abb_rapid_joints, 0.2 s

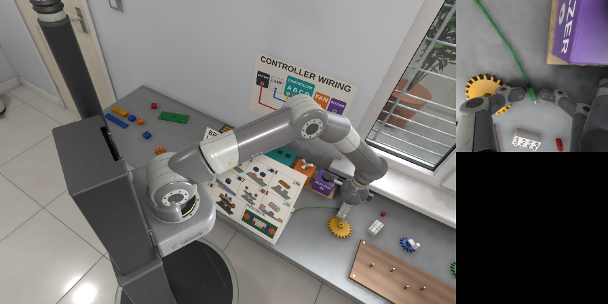R joints 13 63 -8 71 -7 56 -61, 694 -207 7, -3 -2 -100, 91 42 -3, 24, tips 0 -25 157, 30 125 157, 0 22 160, -30 125 157. Torso joints 732. Base. Camera -70 -451 992, 39 56 -73, 85 -52 5
MoveAbsJ [12.8,63.4,-7.9,70.7,-7.2,55.6,-61.1], vmax, fine, tool0;
g_MoveTo 23.6;
Set_thumb [0.0,-24.5,157.4];
Set_index [30.3,124.8,156.9];
Set_middle [0.0,22.4,160.1];
Set_ring [-30.3,124.6,157.0];
Set_torso [732.2];
Set_base [0.0,0.0,0.0];

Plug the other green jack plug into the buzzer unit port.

MoveAbsJ [13.3,63.3,-7.4,71.4,-6.5,54.4,-61.3], vmax, fine, tool0;
g_MoveTo 15.5;
Set_thumb [0.0,-21.1,158.4];
Set_index [30.3,125.1,157.0];
Set_middle [0.0,18.1,160.1];
Set_ring [-30.3,124.8,157.4];
Set_base [0.1,0.1,0.0];
